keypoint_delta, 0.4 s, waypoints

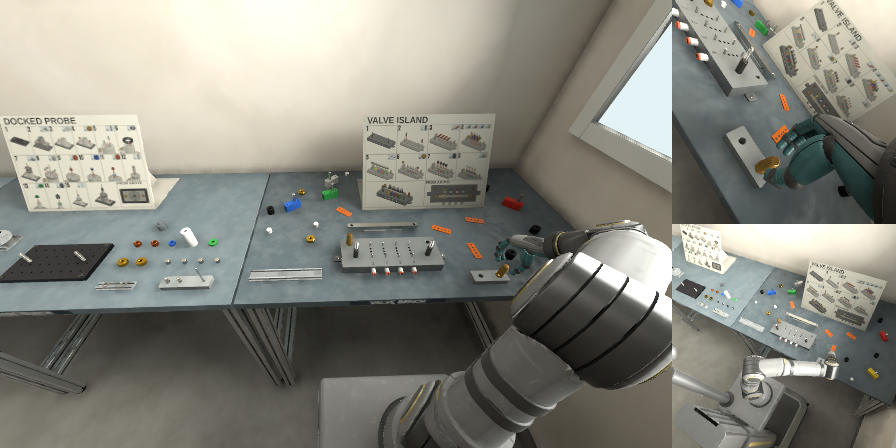R 420 488 364, 0 100 0, -28 0 96, 30, tips 12 18 105, 18 60 105, 3 60 106. Base. Camera 552, 0 69 72, 100 0 0

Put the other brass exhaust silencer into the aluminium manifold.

R500517500501499496499499504t500500500i500500500m500500500
